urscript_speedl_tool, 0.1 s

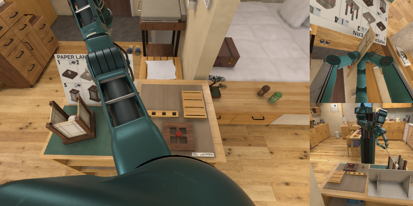R -250 369 590, -44 83 34, -90 -43 -10, 1, tips 0 -12 153, 6 4 152, -6 4 152. Base. Camera 786, 0 83 56, 100 0 0

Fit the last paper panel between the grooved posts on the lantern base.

speedl(in_tool([0.133, 0.244, 0.046, 0.27, 0.54, -1.79]), a=5)
rq_move(255)
set_thumb([0.000, 0.000, 0.000])
set_index([0.000, 0.000, 0.000])
set_middle([0.000, 0.000, 0.000])
set_base([0.000, 0.000, 0.00])
